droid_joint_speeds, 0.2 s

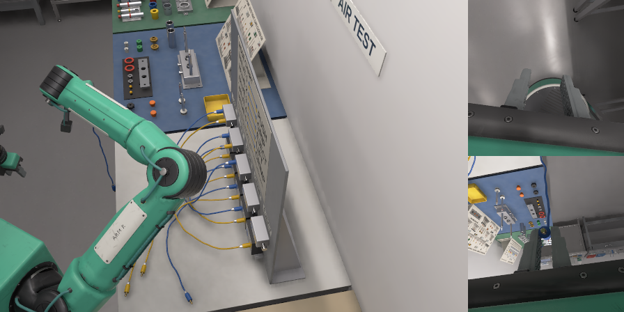R joints 132 23 -93 105 -78 65 47, 525 60 517, 49 41 -77, -64 77 -1, 14. L joints 98 82 -105 143 70 -83 83, 395 347 162, 25 9 -96, 34 -94 1, 40. Torso joints 672. Base. Camera -95 -759 1355, 58 31 -76, 47 -88 0

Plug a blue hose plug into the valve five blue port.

[0.08, -0.15, 0.04, -0.43, -0.01, -0.01, -0.15, 1.00, 0.00, 0.00, 0.00, 0.00, 0.00, 0.00, 0.00, 0.64, -0.001, 0.000, 0.000, 0.00]
